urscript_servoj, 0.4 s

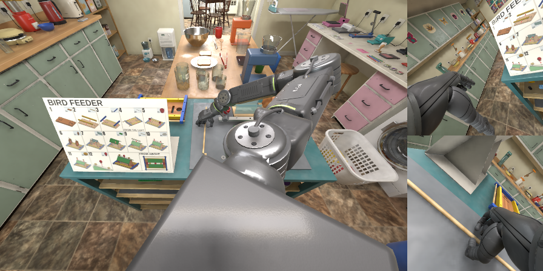R joints 71 108 -107 109 121 -25 -55, 322 -479 14, 0 0 -100, 89 45 0, 9, tips 14 24 91, 14 55 91, 6 36 62, -8 34 55, -17 33 50. L joints 94 62 -97 125 44 -56 64, 532 171 186, 25 -7 -97, -93 25 -26, 81, tips 13 10 103, 18 -89 104, 3 -90 105, -11 -90 102, -24 -88 86. Torso joints 745. Base. Head -60 52. Camera 90 -66 548, 31 -53 -79, -87 -50 0
servoj([1.2433, 1.8916, -1.8655, 1.9006, 2.1035, -0.4443, -0.9517]) # right
rq_move(225) # right
set_thumb([0.014, 0.024, 0.091]) # right
set_index([0.014, 0.055, 0.091]) # right
set_middle([0.006, 0.036, 0.062]) # right
set_ring([-0.008, 0.034, 0.055]) # right
set_little([-0.017, 0.033, 0.050]) # right
servoj([1.6329, 1.0736, -1.6861, 2.1765, 0.7664, -0.9693, 1.1221]) # left
rq_move(0) # left
set_thumb([0.013, 0.010, 0.103]) # left
set_index([0.018, -0.089, 0.104]) # left
set_middle([0.003, -0.090, 0.105]) # left
set_ring([-0.011, -0.090, 0.102]) # left
set_little([-0.024, -0.088, 0.086]) # left
set_torso([0.745])
set_base([0.000, 0.000, 0.0000])
set_head([-1.0458, 0.9072])

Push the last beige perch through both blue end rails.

servoj([1.2464, 1.8802, -1.8881, 1.8920, 2.1148, -0.4256, -0.9681]) # right
set_thumb([0.014, 0.023, 0.091]) # right
set_index([0.014, 0.054, 0.092]) # right
set_little([-0.018, 0.033, 0.049]) # right
set_base([0.000, 0.000, -0.0003])
set_head([-1.0442, 0.9069])
